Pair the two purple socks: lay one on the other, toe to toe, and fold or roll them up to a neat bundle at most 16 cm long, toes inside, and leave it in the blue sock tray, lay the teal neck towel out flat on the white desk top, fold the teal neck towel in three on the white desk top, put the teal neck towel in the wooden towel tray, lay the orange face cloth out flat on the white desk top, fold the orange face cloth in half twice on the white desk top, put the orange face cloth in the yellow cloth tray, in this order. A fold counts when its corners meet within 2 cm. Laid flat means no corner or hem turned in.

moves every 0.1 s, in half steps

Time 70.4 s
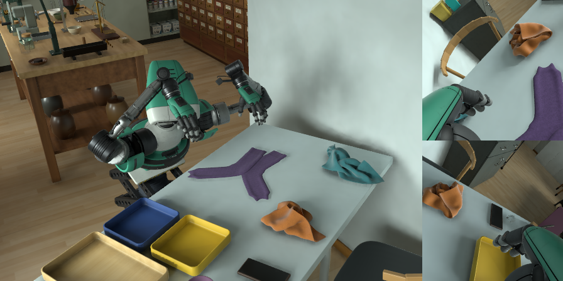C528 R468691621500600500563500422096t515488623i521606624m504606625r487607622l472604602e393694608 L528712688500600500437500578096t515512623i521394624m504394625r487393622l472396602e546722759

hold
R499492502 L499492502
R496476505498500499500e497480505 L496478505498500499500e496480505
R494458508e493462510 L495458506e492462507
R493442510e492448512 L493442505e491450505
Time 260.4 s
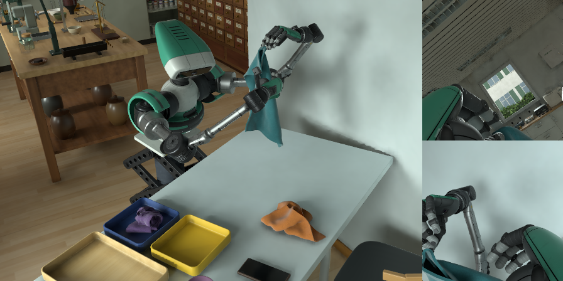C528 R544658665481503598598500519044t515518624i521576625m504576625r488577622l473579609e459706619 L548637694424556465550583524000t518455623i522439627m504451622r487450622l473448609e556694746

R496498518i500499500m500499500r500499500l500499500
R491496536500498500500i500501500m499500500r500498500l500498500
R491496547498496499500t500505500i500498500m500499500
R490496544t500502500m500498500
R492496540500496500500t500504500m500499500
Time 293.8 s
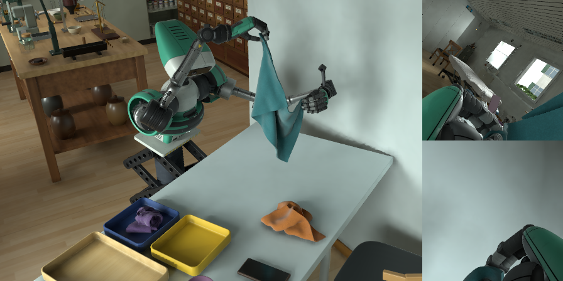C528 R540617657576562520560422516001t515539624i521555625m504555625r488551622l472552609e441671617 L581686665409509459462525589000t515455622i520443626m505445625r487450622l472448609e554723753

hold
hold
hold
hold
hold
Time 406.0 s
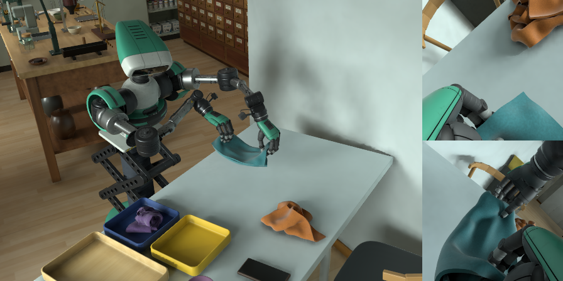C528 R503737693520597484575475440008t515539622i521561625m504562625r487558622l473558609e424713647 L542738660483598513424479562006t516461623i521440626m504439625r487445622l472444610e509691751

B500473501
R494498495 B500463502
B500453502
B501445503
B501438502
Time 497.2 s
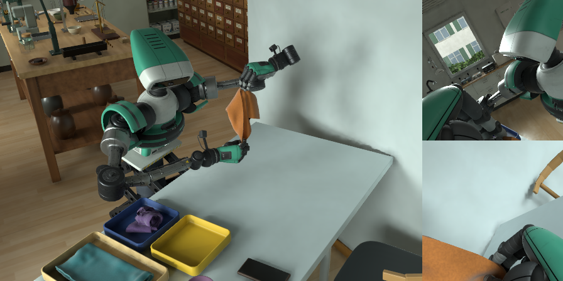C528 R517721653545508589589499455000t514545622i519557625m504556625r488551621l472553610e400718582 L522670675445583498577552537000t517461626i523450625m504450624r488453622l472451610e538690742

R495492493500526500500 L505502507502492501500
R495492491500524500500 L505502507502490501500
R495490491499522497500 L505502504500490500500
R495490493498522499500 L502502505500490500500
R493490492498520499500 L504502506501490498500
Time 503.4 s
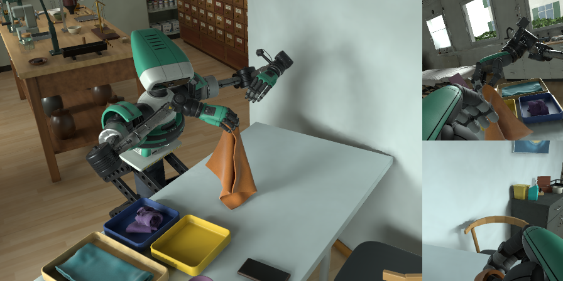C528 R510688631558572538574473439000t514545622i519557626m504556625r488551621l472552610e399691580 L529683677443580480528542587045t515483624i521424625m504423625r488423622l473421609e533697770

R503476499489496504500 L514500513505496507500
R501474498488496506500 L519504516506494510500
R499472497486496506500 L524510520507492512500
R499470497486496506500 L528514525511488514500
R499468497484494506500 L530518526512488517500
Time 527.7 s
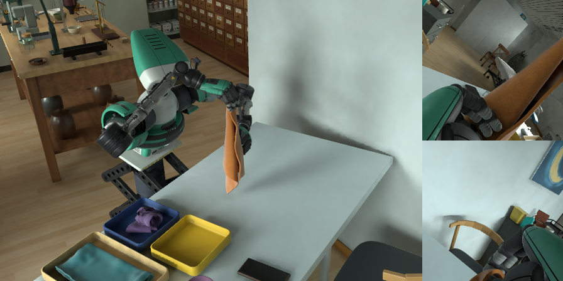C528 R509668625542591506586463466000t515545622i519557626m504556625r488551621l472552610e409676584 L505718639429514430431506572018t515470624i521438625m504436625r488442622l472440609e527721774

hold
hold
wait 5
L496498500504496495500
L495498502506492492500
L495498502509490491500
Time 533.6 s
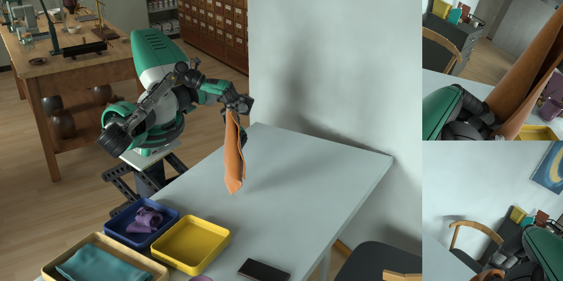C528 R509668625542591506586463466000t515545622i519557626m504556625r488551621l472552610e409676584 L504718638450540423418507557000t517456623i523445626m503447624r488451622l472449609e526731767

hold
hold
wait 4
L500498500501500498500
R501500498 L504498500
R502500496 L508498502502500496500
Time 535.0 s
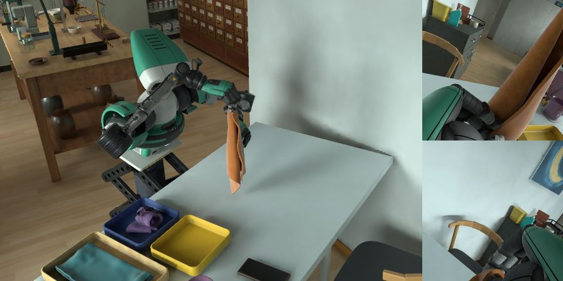C528 R511669623542591506586463466000t515545622i519557626m504556625r488551621l472552610e410677584 L508717639451545425419509558000t517456623i523445626m503447624r488451622l472450609e527727768

R510500485 L529488505506502492500
R510500485 L530486506506504492500
R512500484502500501500 L532484507507504490500
R515500483 L535484506507504490500
R516502481502500501500 L537484507507502490500
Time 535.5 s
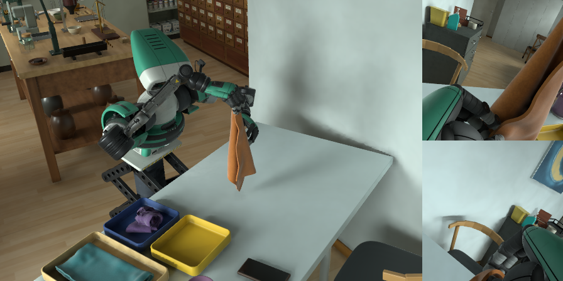C528 R514669619541591508587463466000t515545622i519557626m504556625r488551621l472552610e411678583 L516714640453553429421512561000t517456623i523445626m503447624r488451622l472450609e529721769

R514502480 L539482506508502488500
R514502480503500499500 L539480506508502488500r500501500
R514504480 L540478504509504486500
R517506479502500501500 L541478502509504486500
R518508477502500501500 L543478499509504486500
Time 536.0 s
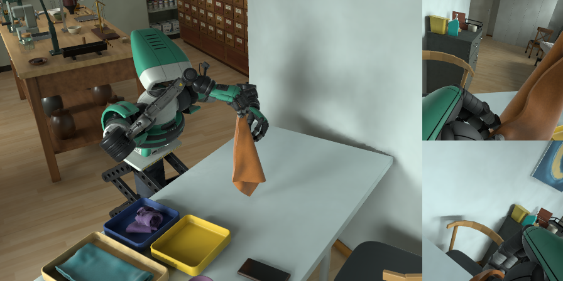C528 R518670614541591509587464465000t515545622i519557626m504556625r488551621l472552610e412680583 L527710642457562435425515564000t517456623i523445626m503447624r488452622l472450609e531717768

R517508475502498501500 L543478499509502486500
R517508475 L543476499509502486500
R516508477503500499500e502502501 L542472496507502486500e512480479
R518510477503500499500 L542472496507502486500
R518510476 L542474496508502484500
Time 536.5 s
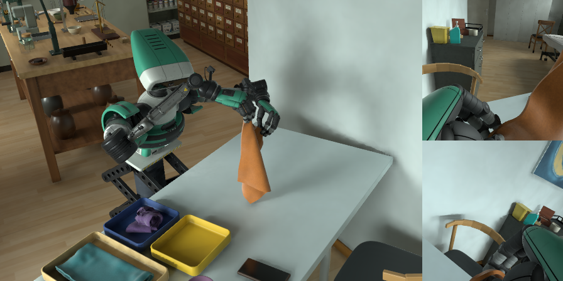C528 R522672608541591512587465465000t515545622i519557626m504556625r488551621l472552610e413681583 L538704641464572440428519567000t517456623i523445626m503447624r488452622l472450609e534713763

R519512474502500501500 L540474495510502485500
R518512476502500501500 L540474491510502485500
R518512477 L538472490507502486500
R518514477503498499500 L538472490507502486500
R518514477 L537472491507502486500
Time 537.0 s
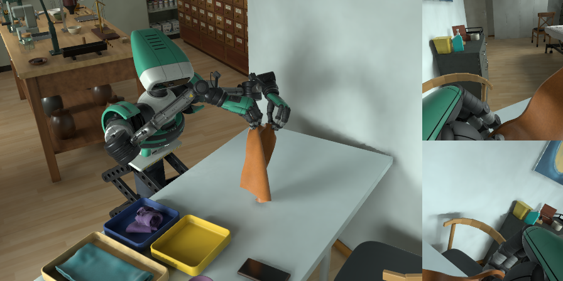C528 R527676602540591513588466466000t515545622i519557626m504556625r488551621l472552610e415683583 L548698639472580447432523570000t517456623i523445626m503447624r488452622l472450609e537709755

R516514477502500501500 L537474489507502486500
R515514478502500501500 L535476488507500486500
R516514481 L531478486506500487500
R518514482503500499500 L527478486504500487500
R515514483502500501500 L527478486504500487500
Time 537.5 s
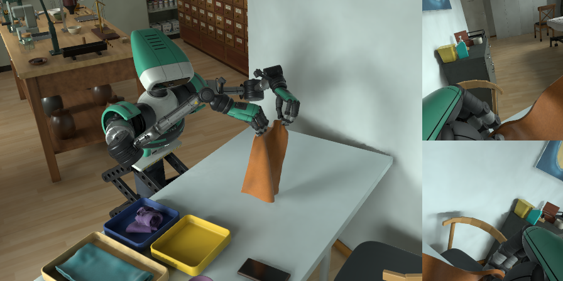C528 R531679597540590515588467465000t515545622i519557626m504556625r488551621l472552610e417686583 L557693636481585452436526572000t517456623i523445626m503447624r488452622l472450609e538705748

R513514482502500501500 L525476485504500487500
R512512484 L523480485505500489500
R512512484 L520484485505500489500
R511512486502500501500 L520486487504500491500
R511510487 L519486489502500492500
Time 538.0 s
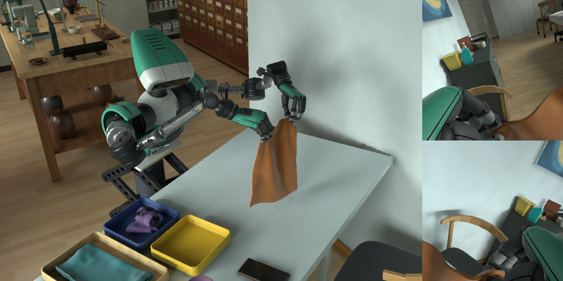C528 R534683593539591517588468465000t515545622i519557626m504556625r488551621l472552610e419687583 L563688633489589456439529574000t517456623i523444626m503447625r488452622l472450609e539701741

R510510489e502500501 L514488489502500492500
R507510490501500498500 L512490490502500492500
R506508492 L509490491503500495500
R504506495 L508490493502500496500
R504504497 L504494495502500496500
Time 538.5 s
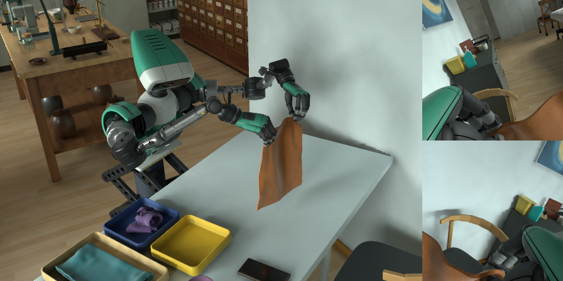C528 R537685590539590517588468465000t515545622i519557626m504556625r488551621l472552610e420688583 L567686630493590457441531574000t517456623i523444626m503447625r488452622l472450609e539699737

L504498497
R500500500
hold
hold
hold
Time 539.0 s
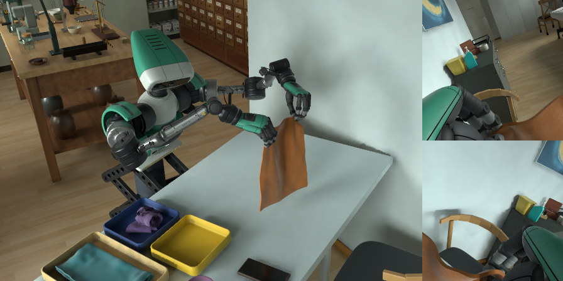C528 R537686590539590517588468465000t515545622i519557626m504556625r488551621l472552610e420688583 L567686630494590458441531574000t517456623i523444626m503447625r488452622l472450609e539698736

hold
hold
hold
hold
R500500500502498501500
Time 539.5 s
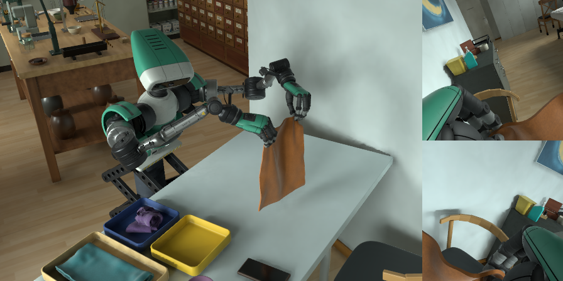C528 R537686590539590517588468465000t515545622i519557626m504556625r488551621l472552610e420688583 L567686630494590458441531574000t517456623i523444626m503447625r488452622l472450609e539698736

hold
hold
hold
hold
hold
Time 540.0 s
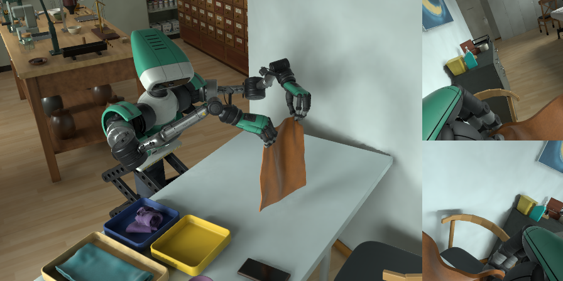C528 R537686590539590518589469465000t515545622i519557626m504556625r488551621l472552610e420688583 L567686630494590458441531574000t517456623i523444626m503447625r488452622l472450609e539698736

hold
hold
hold
hold
hold
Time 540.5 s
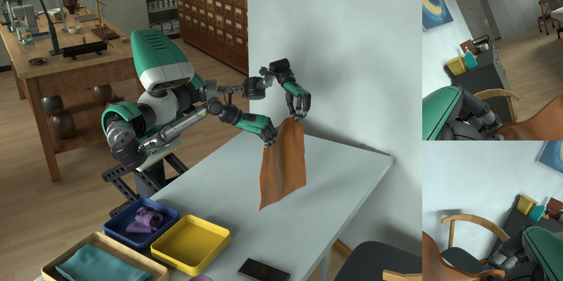C528 R537686590539590518588469465000t515545622i519557626m504556625r488551621l472552610e420688583 L567686630494590458441531574000t517456623i523444626m503447625r488452622l472450609e539698736

hold
hold
hold
hold
hold
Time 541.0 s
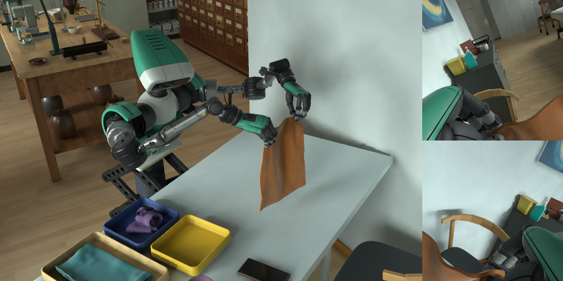C528 R537686590539590518588469465000t515545622i519557626m504556625r488551621l472552610e420688583 L567686630494590458441531574000t517456623i523444626m503447625r488452622l472450609e539698736

hold
hold
hold
hold
hold
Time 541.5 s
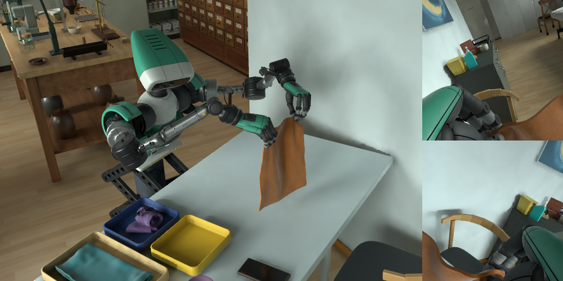C528 R537686590539590518588469465000t515545622i519557626m504556625r488551621l472552610e420688583 L567686630494590458441531574000t517456623i523444626m503447625r488452622l472450609e539698736

hold
hold
hold
hold
hold
R503506495 L504506497
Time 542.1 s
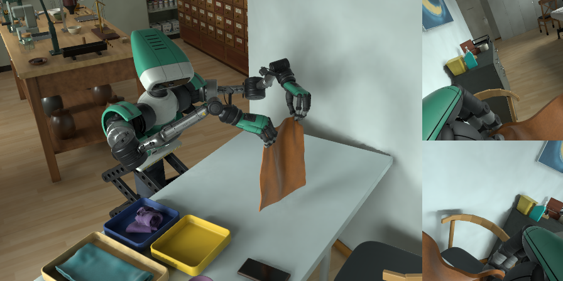C528 R537686590539590518588469465000t515545622i519557626m504556625r488551621l472552610e420688583 L567686630494590458441531574000t517456623i523444626m503447625r488452622l472450609e539698736

R507512490 L509512495
R509516491499500502500 L510518494
R505516494 L509518495500502500500
R502518496 L505518498
R499518497 L502518501e500504509
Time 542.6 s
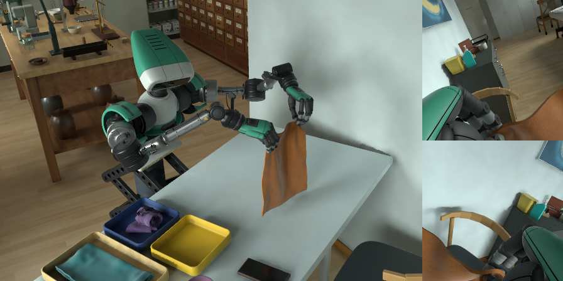C528 R538690588538591518589469466000t515545622i519557626m504556625r488551621l472552610e421690583 L569690629494590458442531575000t517456623i523444626m503447625r488452622l472450609e539700736

R497518501 L496520503
R494518504 L493520505
R488520506 L489520508
R484522510500498500500 L488518512500502500500
R480522513 L484520515
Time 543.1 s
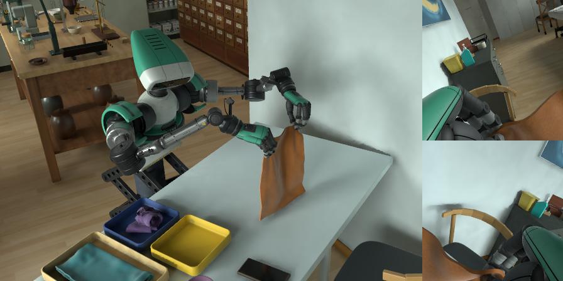C528 R536696589538591518589469466000t515545622i519557626m504556625r488551621l472552610e418692582 L567695630494590458442531575000t517456623i523444626m503447625r488452622l472450609e539703740

R480520515502496501500 L483522516500502500500
R480520515 L481522515500504500500
R480522515 L481522515
R477522515500498500500 L477522515499504502500
R474522516500496500500 L475522519
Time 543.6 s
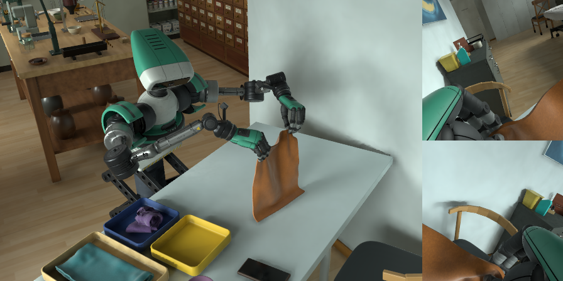C528 R531701593538590520590470468000t515545622i519557626m504556625r488551621l472552610e412695581 L562701634493590458444531577000t517456623i523444626m503447625r488452622l472450609e538706746

R473524518502496501500 L472522522499502502500
R473524518503496499500e469506496 L472522522499504502500
R473526518 L472524522
R473528520502496501500 L473526520501504503500
R473532523502496501500 L473532523501504503500
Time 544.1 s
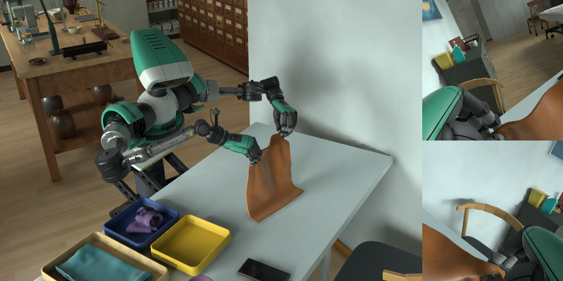C528 R524708598537590522591470470000t515545622i519557626m504556625r488551621l472552610e405698580 L555708640490590457445531578000t517456623i523444626m503447624r488452622l472450609e537709754

R472532522503496499500 L474532521499504502500
R471534519 L474536521499504502500
R471534519501496498500 L473534520497504501500
R471538519503496499500 L472536522497504501500
R471540519503496499500 L472538522497504501500
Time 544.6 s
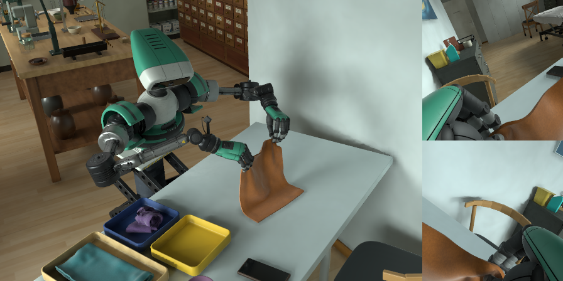C528 R517717603538589524591469472000t515545622i519557626m504556625r488551621l472552610e396701580 L549717645488589456448532579000t517456623i523444626m503447624r488452622l472450609e534713763

R473540520503496499500 L471540524499504502500
R472538522501496498500 L471540524499504502500
R472536522501496498500 L471538524499504502500
R471536524501496498500 L472538522497504501500
R472538522503494499500 L472538522497504501500e483492539
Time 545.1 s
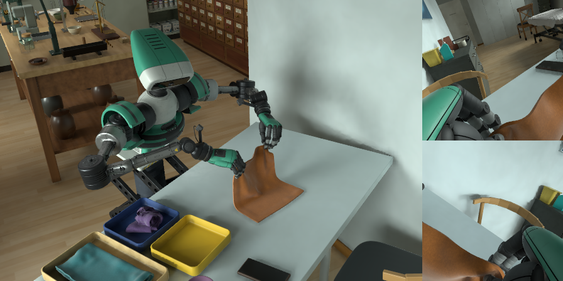C528 R510727608539588526591468475000t515545622i519557626m504556625r488551621l472552610e388704580 L541726650486588455450533580000t517456623i523444626m503447624r488452622l472450609e530714773

R470538521 L472540522499506502500
R470540521503496499500 L473540523499506502500
R471540524501494498500 L473538520
R471542524501494498500 L473538520497504501500
R471540524501494498500 L471538519497506501500
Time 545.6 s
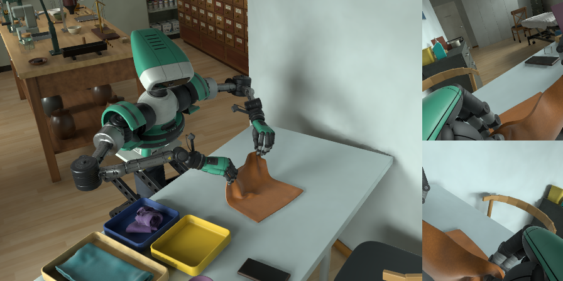C528 R503737614539588529592467478000t515545622i519557626m504556625r488551621l472552610e381706582 L534736656484587454453534581000t517456623i523444626m503447624r488452622l472450609e526712781

R473538524503496499500 L471540519499506502500
R473538523503496499500 L471538519499506502500
R473536520503494499500 L473536520499504502500
R473534518 L474534521499504502500
R473532518503494499500 L475532519499506502500
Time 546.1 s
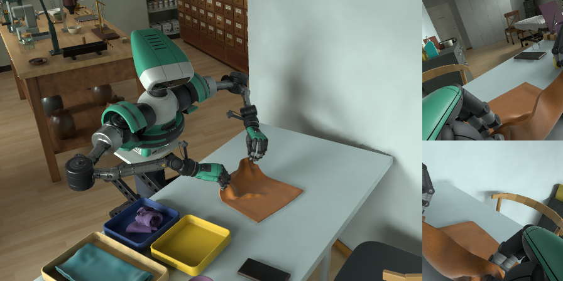C528 R496746619538587532592466481000t515545622i519557626m504556625r488551621l472552610e374707584 L527745660481587454456534583000t517456623i523444626m503448624r488452622l472450609e522710787

R473532518502494501500 L476532517499506502500
R474530516502494501500 L476532517498506504500
R476528517503494499500 L477530520498506504500
R479528516504494500500 L477528520498506504500
R479526516 L480526519499506502500
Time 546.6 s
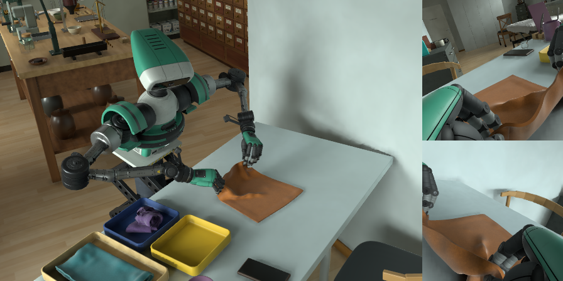C528 R490753623537586536593466485000t515545622i519557626m504556625r488551621l472552610e370707586 L522753665476585454459534585000t517456623i523444626m503448624r488452622l472450609e519708791

R481524515503496499500 L481524515
R482522514 L483522512499502502500
R486520511 L481520511
R486516511 L483518512
R486516511 L486516511
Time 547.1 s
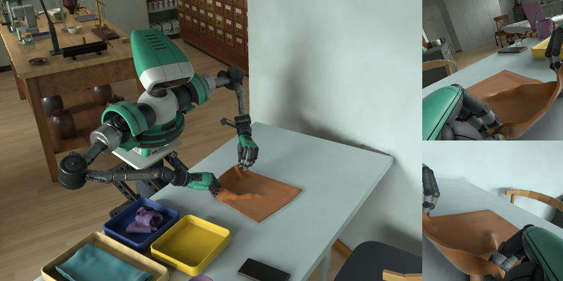C528 R486758627537585537593466486000t515545622i519557626m504556625r488551621l472552610e367707587 L517758668475585454460535585000t517456623i523444626m503448624r488452622l472450609e517706793

R486516511 L486516511
R488516510 L487514509
R489514508 L487512509
R490512506 L488510507
R490508506 L490510506
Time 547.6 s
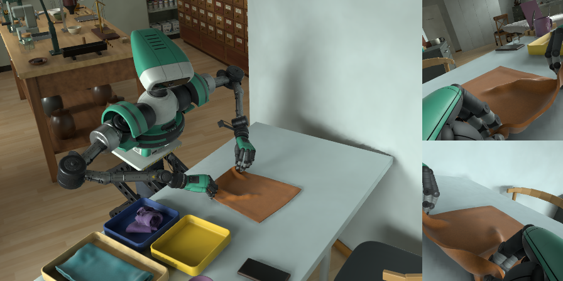C528 R483762629537585537593466486000t515545622i519557626m504556625r488551621l472552610e366707588 L514762670475585454460535585000t517456623i523444626m503448624r488452622l472450609e516705794

R494504504
hold
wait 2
R500502500 L499500502
L499502502
Re504488500 Le499496497
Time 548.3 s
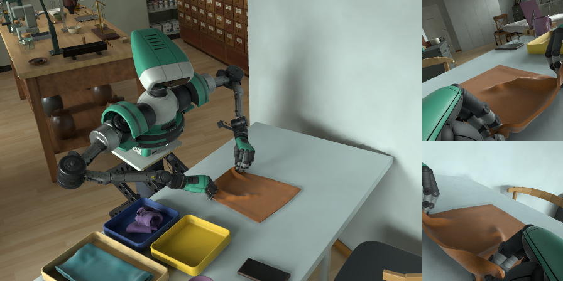C528 R483763629537585537593466486000t515545622i519557626m504556625r488551621l472552610e366707588 L514762671475585454460534585000t517456623i523444626m503448624r488452622l472450609e516705794

Re506482501 Le500494496
R500498500e508478502 Le498490495
Re507482503 L497504501e498492495
Re506478505 L500502500e496486494
Re507478508 Le495486493
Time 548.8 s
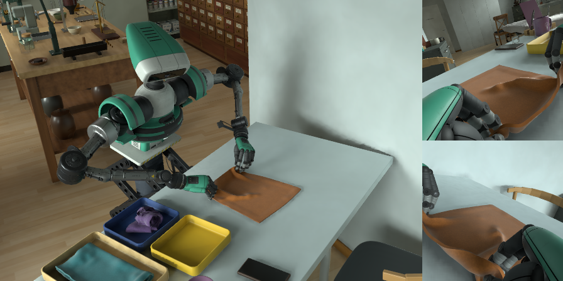C528 R483762629537585538593466486000t515545622i519557626m504556625r488551621l472552610e367702589 L514762671475585454460535585000t517456623i523444626m503448624r488452622l472450609e515702793

Re507480508 Le493484492
Re506480510 L500500500e493484492
Re506482510 Le493482492
R498500499e505484509 Le493484492
Re503486508 L502498501e495484493
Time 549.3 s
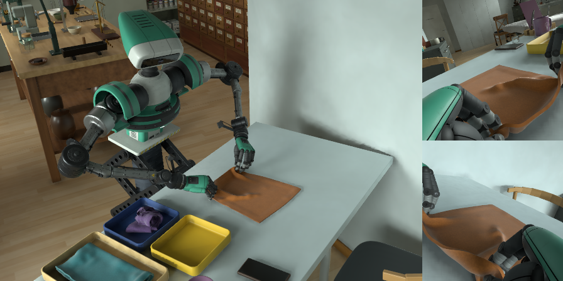C528 R483763629537585538593466486000t515545622i519557626m504556625r488551621l472552610e369697591 L514762671475585454460535585000t517456623i523444626m503448624r488452622l472450609e513698791

R500498500e503488508 Le495488496
Re502492505 Le495490496
L498498499
hold
L500498500
